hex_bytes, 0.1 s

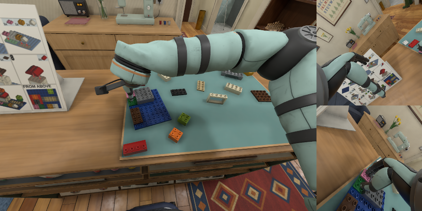R -87 300 294, 0 100 0, -34 0 94, 26, tips 13 20 105, 17 59 106, 4 59 105. L -322 13 208, 0 100 0, 14 0 -99, 81, tips 13 10 103, 18 -89 104, 3 -90 105. Base. Head -9 32. Camera 345, 4 77 64, 100 -5 0

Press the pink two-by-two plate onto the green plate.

8017FE814800800800AAE8008008008008008008008008008008047FE800800800000800800800800800800800800800800800800800800
